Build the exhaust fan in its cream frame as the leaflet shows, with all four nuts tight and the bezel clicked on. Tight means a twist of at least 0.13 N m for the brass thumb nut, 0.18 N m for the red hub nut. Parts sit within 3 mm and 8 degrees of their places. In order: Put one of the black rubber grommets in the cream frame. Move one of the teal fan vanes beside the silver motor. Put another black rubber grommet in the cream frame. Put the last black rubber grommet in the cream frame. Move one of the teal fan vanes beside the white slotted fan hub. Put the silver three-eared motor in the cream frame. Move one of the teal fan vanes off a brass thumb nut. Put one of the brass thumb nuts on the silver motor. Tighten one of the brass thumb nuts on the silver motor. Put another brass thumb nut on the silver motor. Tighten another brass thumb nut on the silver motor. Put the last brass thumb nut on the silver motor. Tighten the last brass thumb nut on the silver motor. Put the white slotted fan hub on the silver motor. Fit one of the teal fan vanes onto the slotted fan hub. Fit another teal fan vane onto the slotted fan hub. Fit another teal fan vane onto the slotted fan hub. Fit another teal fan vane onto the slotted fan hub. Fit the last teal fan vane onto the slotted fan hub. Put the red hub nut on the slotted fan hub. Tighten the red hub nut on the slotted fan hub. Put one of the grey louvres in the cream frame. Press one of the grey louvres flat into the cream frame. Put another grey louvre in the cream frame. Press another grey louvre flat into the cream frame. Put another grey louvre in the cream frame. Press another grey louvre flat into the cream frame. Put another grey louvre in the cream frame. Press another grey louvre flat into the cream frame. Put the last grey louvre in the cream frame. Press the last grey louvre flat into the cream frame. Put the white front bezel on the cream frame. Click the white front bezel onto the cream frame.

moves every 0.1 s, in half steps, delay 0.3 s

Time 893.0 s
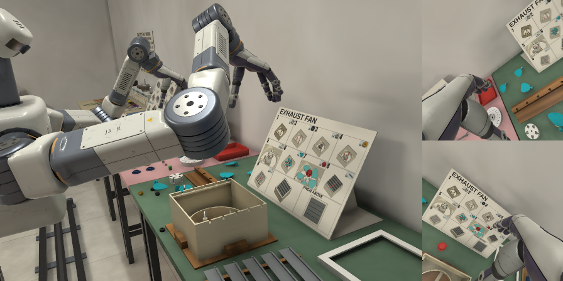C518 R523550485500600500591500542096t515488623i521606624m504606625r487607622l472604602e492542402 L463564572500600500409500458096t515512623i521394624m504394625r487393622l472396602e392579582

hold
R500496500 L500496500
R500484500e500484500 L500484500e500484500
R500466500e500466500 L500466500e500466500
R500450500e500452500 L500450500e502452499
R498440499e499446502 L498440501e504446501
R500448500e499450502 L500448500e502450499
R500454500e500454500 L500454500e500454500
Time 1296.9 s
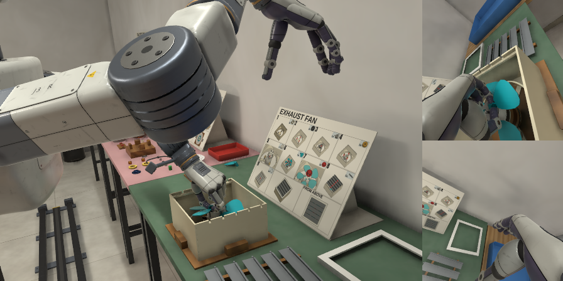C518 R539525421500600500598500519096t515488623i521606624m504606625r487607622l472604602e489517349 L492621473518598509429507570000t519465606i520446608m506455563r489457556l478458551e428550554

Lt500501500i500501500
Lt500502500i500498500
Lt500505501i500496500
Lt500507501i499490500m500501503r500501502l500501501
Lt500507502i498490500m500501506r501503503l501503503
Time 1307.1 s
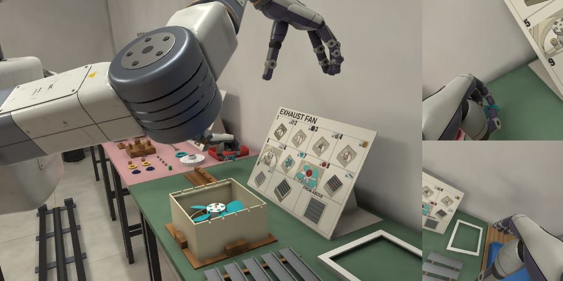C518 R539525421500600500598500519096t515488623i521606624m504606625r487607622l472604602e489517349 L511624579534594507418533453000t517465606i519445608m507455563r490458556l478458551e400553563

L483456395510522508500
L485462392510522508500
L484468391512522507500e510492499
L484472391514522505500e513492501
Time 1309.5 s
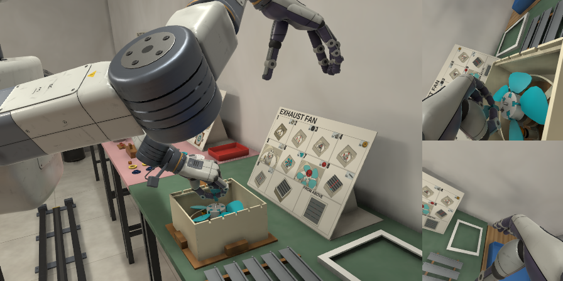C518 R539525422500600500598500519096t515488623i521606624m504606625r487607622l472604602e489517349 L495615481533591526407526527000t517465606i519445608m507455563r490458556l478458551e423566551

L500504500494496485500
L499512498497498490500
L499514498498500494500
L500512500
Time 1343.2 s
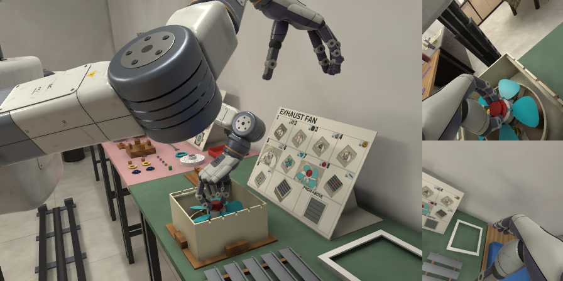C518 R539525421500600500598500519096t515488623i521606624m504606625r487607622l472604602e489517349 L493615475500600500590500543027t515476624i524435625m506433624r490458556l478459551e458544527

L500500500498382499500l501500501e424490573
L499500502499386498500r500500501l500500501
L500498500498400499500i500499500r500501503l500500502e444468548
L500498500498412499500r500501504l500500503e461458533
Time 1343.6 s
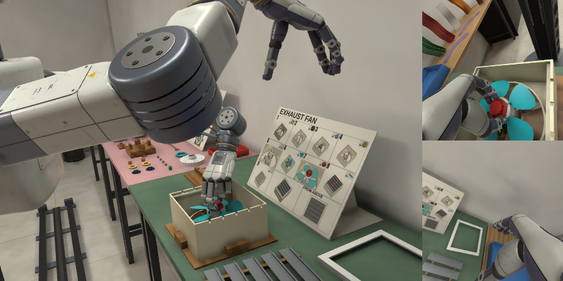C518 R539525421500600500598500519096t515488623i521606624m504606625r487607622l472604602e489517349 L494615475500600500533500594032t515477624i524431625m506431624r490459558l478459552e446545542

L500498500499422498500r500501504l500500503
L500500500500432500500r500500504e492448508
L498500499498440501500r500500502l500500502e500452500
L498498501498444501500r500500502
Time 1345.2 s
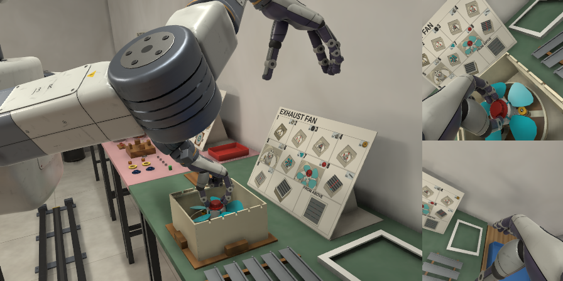C518 R539525421500600500598500519096t515488623i521606624m504606625r487607622l472604602e489517349 L494615476500600499409500459033t515477624i524430625m506430625r490460566l479461559e441548545

hold
hold
hold
L500500500t500496500i499503500m500505500
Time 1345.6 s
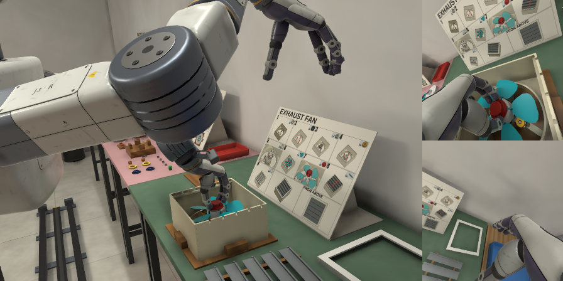C518 R539525421500600500598500519096t515488623i521606624m504606625r487607622l472604602e489517349 L494615476501600500436500424033t515477624i524430625m506430625r490460566l479461559e450555535

hold
Li500503500m500505500
Lt500497501i500503501m500499500
Lt500502500i500503500
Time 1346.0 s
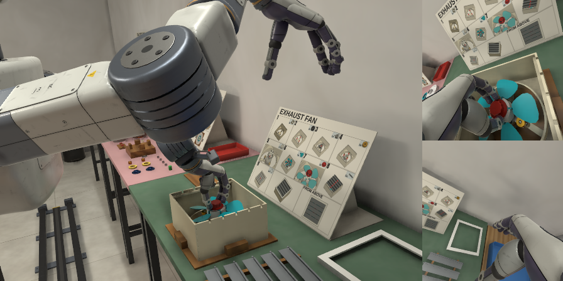C518 R539525421500600500598500519096t515488623i521606624m504606625r487607622l472604602e489517349 L493615476501600500436500423029t515475624i524431625m506432625r490460566l479461559e450555534

Li500504500
L500500500501510502500t500499500i500501500m500501500
L500500500500530500500t500492499i500503499m500504499r500500499
L502500499500560500500t501487497i499506498m500506498r500500497l500500498e472472542
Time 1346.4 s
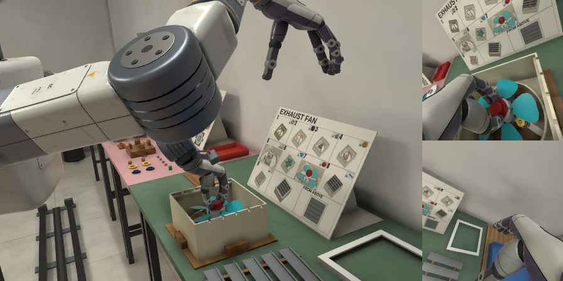C518 R539525422500600500598500519096t515488623i521606624m504606625r487607622l472604602e489517349 L493615476501600500436500424027t515475624i524434626m506431626r490460566l479461559e450555534

L502500499500594500500t501484496i499508498m500507497l501500497
L501500502500614500500i499507498r500500497e433452575
L501500502500624500500r500500497l501499497
L501500502498620501500r500500497e433450559
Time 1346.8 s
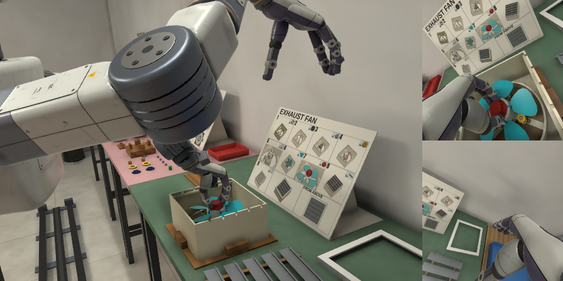C518 R539525421500600500598500519096t515488623i521606624m504606625r487607622l472604602e489517349 L494615476500600500417500444025t515473624i524435625m506432625r490460564l479461558e448553538

L500500500498612501500r500500497l500500498
L500500500498602499500t500486496r500500497l500500498e475438523
L500500500498584499500
Re500502500 L500500500498564499500e513438493
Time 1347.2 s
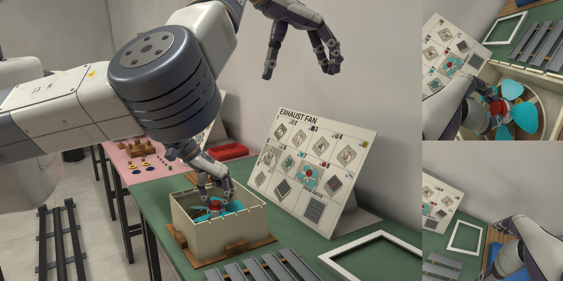C518 R539525422500600500598500519096t515488623i521606624m504606625r487607622l472604602e489517349 L494615476499600501402499520024t516472624i524435625m507431625r490460561l479460555e435543551

L500500500500554500500r500499498l500499498
L502500501500548500500
L502500501500548500500e512490491
L502500501500552500500r499499499l500499499e495540505
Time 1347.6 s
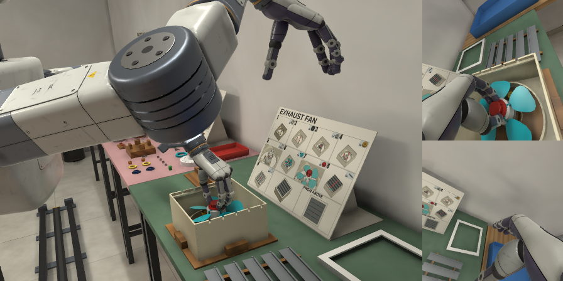C518 R539525422500600500598500519096t515488623i521606624m504606625r487607622l472604602e489517349 L494615476500600500426500568024t515472624i524435625m507431625r491460558l479460553e433532553

L502500501500560500500
L502500499500564500500
L502500499500566500500r500498499
L500500500502582499500
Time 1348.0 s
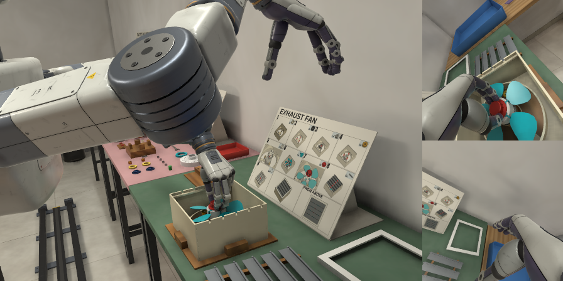C518 R539525421500600500598500519096t515488623i521606624m504606625r487607622l472604602e489517349 L494615476500600500453500588024t516472624i524435625m507431625r490459556l478459551e435529552

L500500500502606499500e552534455
L500500500500622500500
L499500498500626500500e581514421
L499500498500628500500
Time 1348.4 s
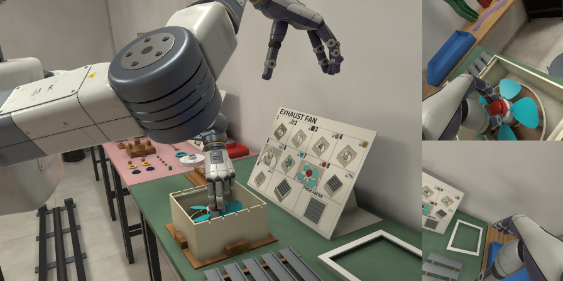C518 R539525421500600500598500519096t515488623i521606624m504606625r487607622l472604602e489517349 L494615475500600500501500600024t516472624i524434625m507431625r490457556l478458551e438539550

L498500499502628499500
L498500499502628501500e564496411
L498500501504624501500
L498500501504590501500
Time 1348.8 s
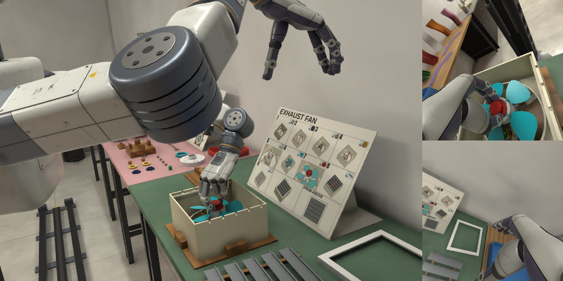C518 R539525422500600500598500519096t515488623i521606624m504606625r487607622l472604602e489517349 L494615475501600499575500566024t516472624i524434625m507431625r490457556l478458551e451542537

L498500501502544499500
L500500500502512499500
hold
hold
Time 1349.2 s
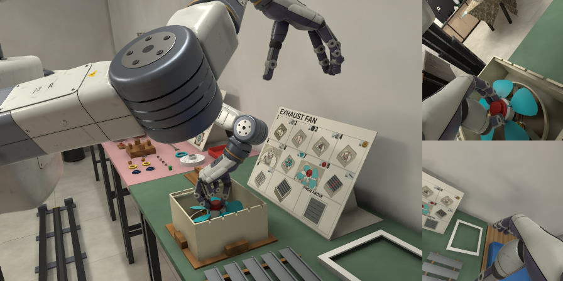C518 R539525421500600500598500519096t515488623i521606624m504606625r487607622l472604602e489517349 L493615475500600499600500505024t516472624i524435625m507432625r490457556l478458551e461541522

L500500500502492499500t500491498i499504499m500505499
L500500500500478500500t500499500i500501500m500501500
L500500500500442500500t500502500i500498500m500498500e480502534
L500500500500408500500t500504500i500496500m500496500
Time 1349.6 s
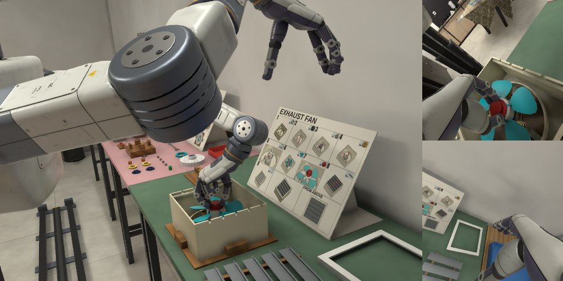C518 R539525422500600500598500519096t515488623i521606624m504606625r487607622l472604602e489517349 L493615475500600500600500500024t516472624i524435625m507432625r490457556l478458551e462542521

L501500502500390500500e451504573
L501500502500384500500m500499500
L501500502500382500500i500498500r500502504l500501504e432496582
L501500502498382501500t499501500l500501503
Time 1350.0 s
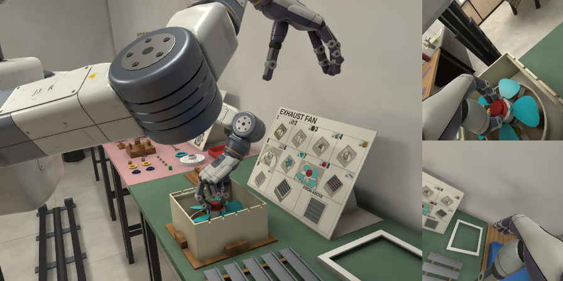C518 R539525421500600500598500519096t515488623i521606624m504606625r487607622l472604602e489517349 L494615475500600500591500542030t516475624i524432625m507429625r490457556l478458551e459542527

L501498502498384499500r500502507l501502506e428480572
L501500502498386499500l500500503
L500498500498400499500l500500503
L498500501498414499500r500500502l500500502e464454530
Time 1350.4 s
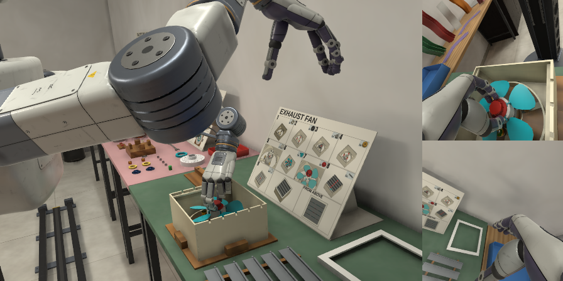C518 R539525422500600500598500519096t515488623i521606624m504606625r487607622l472604602e489517349 L494615475500600500533500594033t516477624i524429625m507428625r490459559l478459554e447542542

L500500500500426500500r500500502
L501500502500432500500r500500502
L498498501500440500500r500500502l500500501e493468504
L498498499498444501500e486498510
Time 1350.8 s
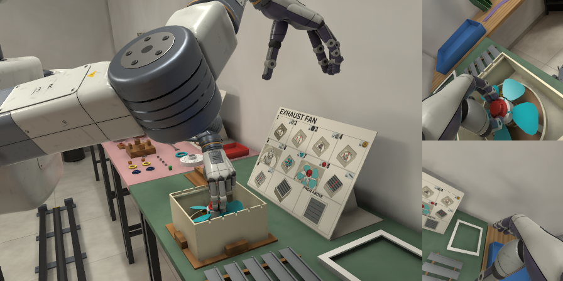C518 R539525422500600500598500519096t515488623i521606624m504606625r487607622l472604602e489517349 L494616476500600500469500595033t515477624i524429625m507429625r490459564l478460558e436536551

L498500499498444501500
L500502500500438500500l501501501
L501500502502428499500
L502500501502418499500
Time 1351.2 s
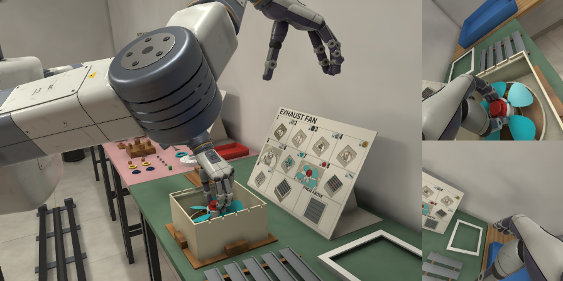C518 R539525421500600500598500519096t515488623i521606624m504606625r487607622l472604602e489517349 L494615476499600500434500575033t515477624i524429625m507429625r490459566l478460559e434529552

L502498501499406498500e515552486
L502500499499394498500
L502500499500386500500
L499500498500384500500e570548434
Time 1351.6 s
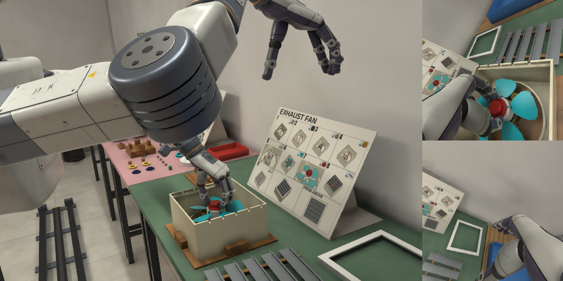C518 R539525422500600500598500519096t515488623i521606624m504606625r487607622l472604602e489517349 L493616476499600500406499535033t515477624i524429625m507429625r490460566l479461560e432539554

L499500498502384501500
L498502499502386501500e570542418
L498502499502418501500
L498500501502460501500
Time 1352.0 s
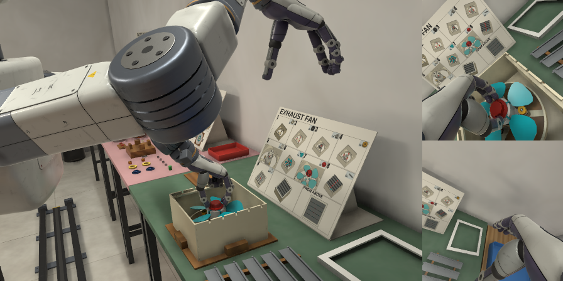C518 R539525422500600500598500519096t515488623i521606624m504606625r487607622l472604602e489517349 L494615476500600498408500460033t515477624i524429625m507429625r490460566l479461560e441548546

hold
hold
hold
Lt500495500i499505500m500505500
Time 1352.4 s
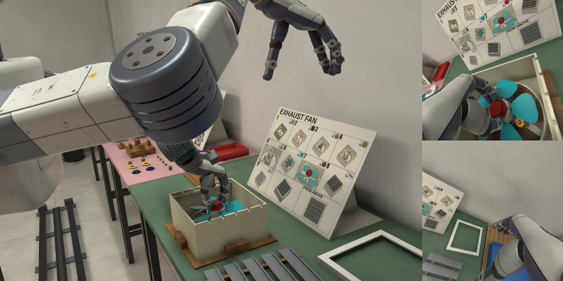C518 R539525421500600500598500519096t515488623i521606624m504606625r487607622l472604602e489517349 L494615476501600499436500423033t515477624i524429625m507429625r490460566l479461560e450555534

hold
Li500505500m500505500
Lt500501500i500505500m500501500
Li500505500
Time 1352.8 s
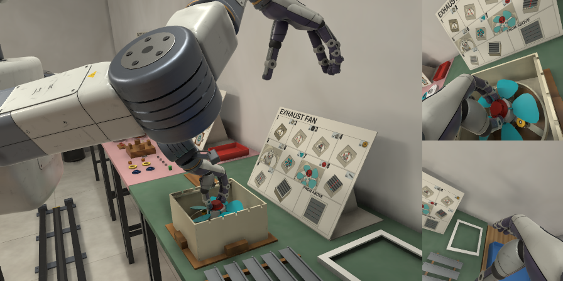C518 R539525422500600500598500519096t515488623i521606624m504606625r487607622l472604602e489517349 L493615476500600500436500423029t515475624i524432625m507431626r490460566l479461560e450555534

Lt500498500i500501500m500503499
L499502498500508500500t500492498i499503498m499505498r500500499l500500499
L499502498500530500500t501486497i499505498m499507498r500500497l500500497
L500500500500558500500t501485496i499507498m499508497l501500497
L500500500500590500500r500500497e452460562
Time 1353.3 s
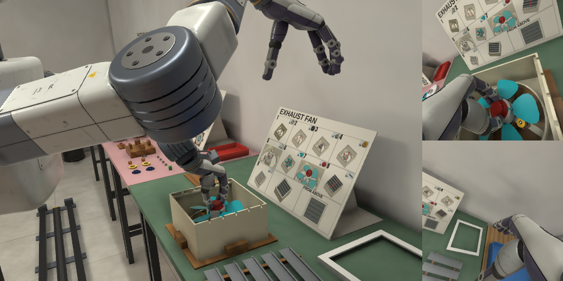C518 R539525422500600500598500519096t515488623i521606624m504606625r487607622l472604602e489517349 L494615476500600500436500424026t515475625i524435626m507432626r490460566l479461560e450554534

L500500500500612500500r500500497l501499497
L500500500500622500500
L500500500498622501500r500500497l500500498e431450561
L500500500498612501500r500500497l500500498
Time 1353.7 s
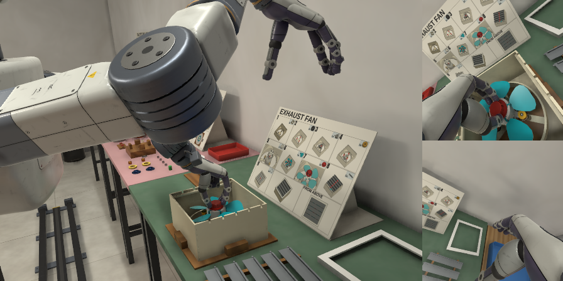C518 R539525421500600500598500519096t515488623i521606624m504606625r487607622l472604602e489517349 L494615476500600500409500459025t515473624i524435626m506432626r490460563l479461557e445551541

L498502501498602501500
L498500501498586501500r500499497l500499498e494442508
Re500496500 L500500500498566501500e513434493
L500500500500554500500
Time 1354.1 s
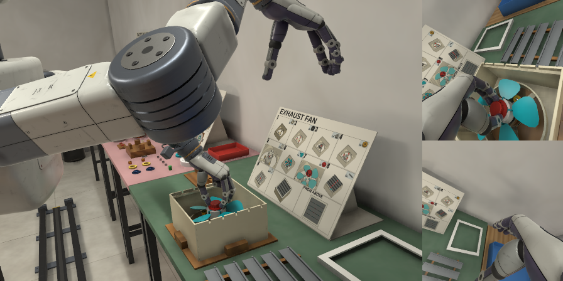C518 R539525422500600500598500519096t515488623i521606624m504606625r487607622l472604602e489517349 L494615476500600501407499536025t515472624i524434626m506432626r490460559l479460553e433541553

L500500500500548500500r499499499l500499499
L502500501500546500500e515482488
L502500501500550500500e502526499
L502500501500556500500r500499499
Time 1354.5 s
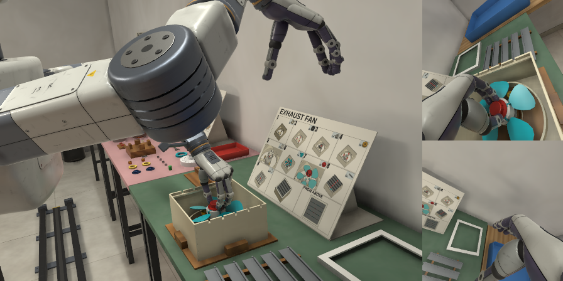C518 R539525422500600500598500519096t515488623i521606624m504606625r487607622l472604602e489517349 L494616476500600500432500573025t515472624i524434626m506432626r490459557l479460552e434530552

L501500502500562500500
L500500500500566500500
L500502500500580500500
L500502500502602499500
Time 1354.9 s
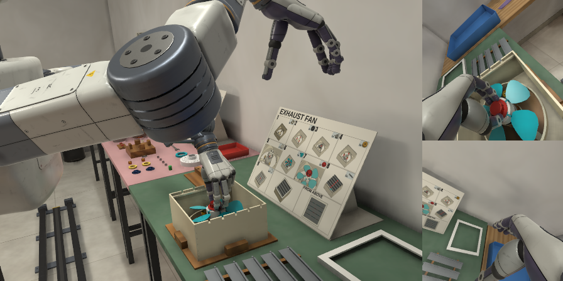C518 R539525422500600500598500519096t515488623i521606624m504606625r487607622l472604602e489517349 L494616475500600500460500592025t516472624i524434626m506432626r490458556l478459551e435531552

L500502500500618500500e569526439
L500502500500624500500
L500502500502628499500
L498502501502628499500e571504414
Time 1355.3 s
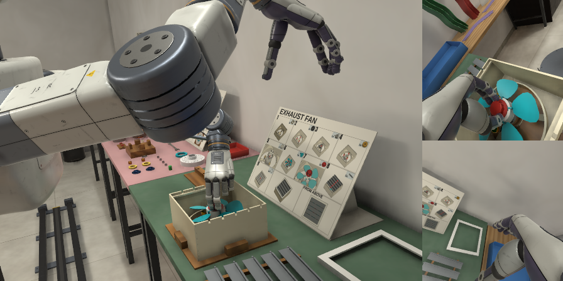C518 R539525421500600500598500519096t515488623i521606624m504606625r487607622l472604602e489517349 L494615475500600500518500598024t516472624i524434626m506432626r490458556l478459551e440540548

L498502501502628499500
L501502502504626499500e558486415
L501502502504596499500
L501500502504552499500
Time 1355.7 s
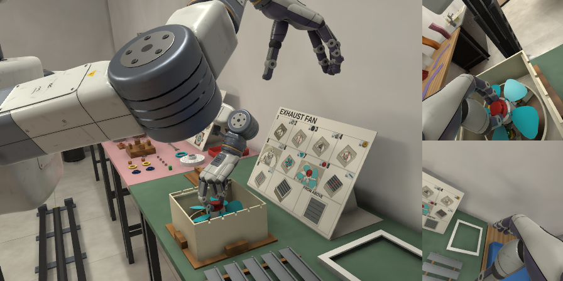C518 R539525422500600500598500519096t515488623i521606624m504606625r487607622l472604602e489517349 L493616475500600498586501552024t516472624i524434626m506432626r490458556l478459551e454543533

hold
hold
hold
L502502501500490500500r500499500
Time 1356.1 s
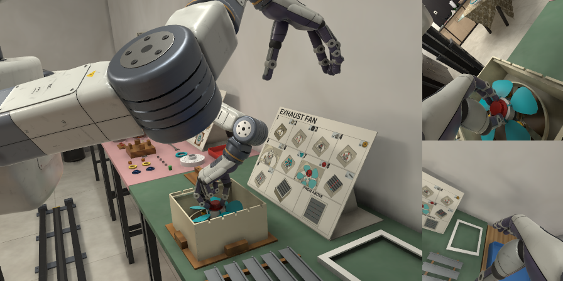C518 R539525421500600500598500519096t515488623i521606624m504606625r487607622l472604602e489517349 L493615475500600499600500500024t516472624i524434626m506432626r490458556l478459551e462541521

L502502499500476500500t500492498i499504499m501505498r500501502l500501501
L502502499499442498500t500499500i500499500m501501499r500502506l501501505
L502502499499410498500t500504500i500495499m500498499r500503506l501503506e465504557
L502502501500390500500t500505500m500498499r500501507l500501506
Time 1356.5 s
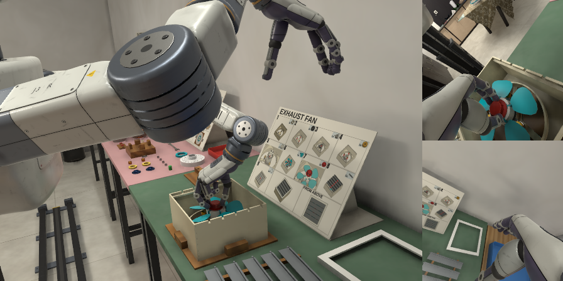C518 R539525421500600500598500519096t515488623i521606624m504606625r487607622l472604602e489517348 L493616475499600500600501504024t515472624i524434626m506432626r490457556l478459551e462541521

L501500502500382500500t500505500i500494500m500498500
L501500502500382500500t500502500r500500502l500500503e432500582
L501498502498382499500i500499500r500500501
L501498502498382499500i500501500r500500501e428480572
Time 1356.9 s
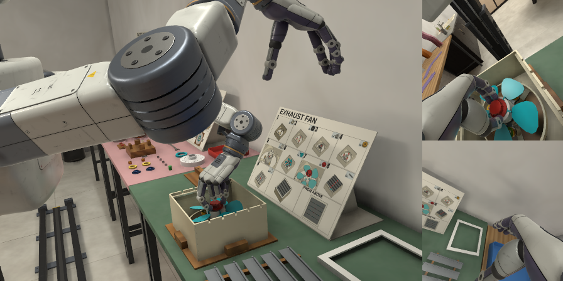C518 R539525422500600500598500519096t515488623i521606624m504606625r487607622l472604602e489517349 L494616475500600500581500559031t515476624i524430625m506430625r490460564l479461558e456542530

L500500500498384499500
L500498500498400501500
L499498498498414499500e468456527
L500498500499424498500
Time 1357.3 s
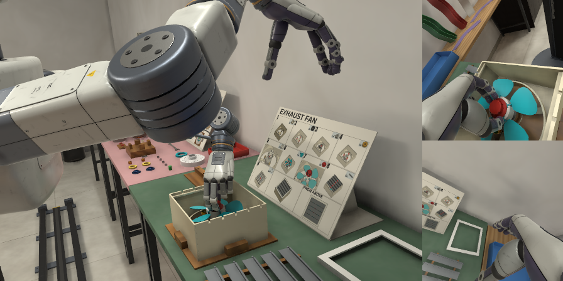C518 R539525422500600500598500519096t515488623i521606624m504606625r487607622l472604602e489517348 L494616476500600501515499599034t515477624i524429625m506429625r490460566l479461560e443541545

L498498501499434498500
L498500499498440501500e495464503
L498500499498446501500e493492504
L498500501498446501500
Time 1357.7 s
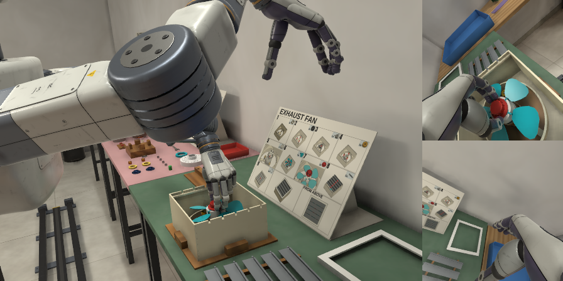C518 R539525422500600500598500519096t515488623i521606624m504606625r487607622l472604602e489517349 L494616476500600501463499593034t515477624i524429625m506429625r490460566l479461560e436533551

L498502501500440500500
L500500500500428500500
L502500501500418500500
L502498501500408500500e515550486
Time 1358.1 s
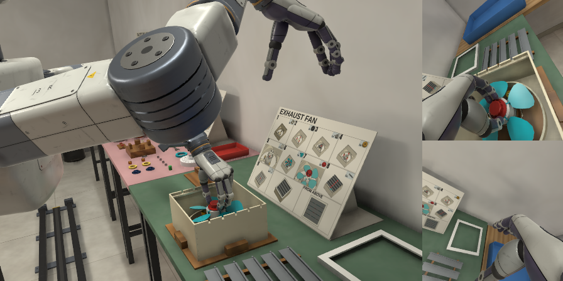C518 R539525421500600500598500519096t515488623i521606624m504606625r487607622l472604602e489517349 L493616476500600500428500569034t515477624i524429625m506429625r490460566l479461560e434530553

L502500499500396500500
L502500499502386499500
L502502499502382499500e572548434
L499500498502382499500
